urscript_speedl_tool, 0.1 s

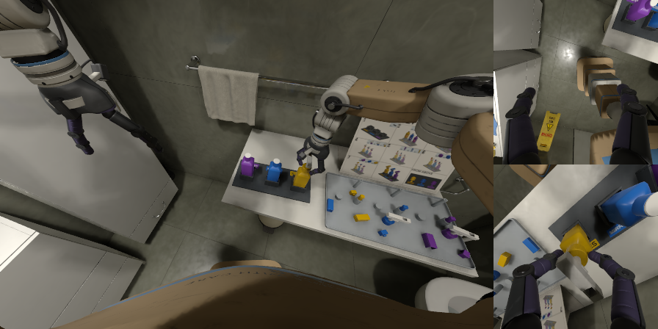R 237 524 385, 0 100 -1, -57 1 82, 38, tips 0 -27 146, 0 28 146. L -268 260 242, 0 100 0, 100 0 3, 126, tips 0 75 146, 0 -74 147. Base. Camera 685, 0 79 61, 100 0 0

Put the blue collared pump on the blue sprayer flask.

speedl(in_tool([0.000, 0.000, 0.000, 0.00, 0.00, 0.00]), a=5) # right
rq_move(173) # right
set_thumb([0.000, -0.012, 0.000]) # right
set_index([0.000, 0.000, 0.000]) # right
speedl(in_tool([0.000, 0.000, 0.000, 0.00, 0.00, 0.00]), a=5) # left
rq_move(0) # left
set_thumb([0.000, 0.000, 0.000]) # left
set_index([0.000, 0.000, 0.000]) # left
set_base([0.000, 0.000, 0.00])
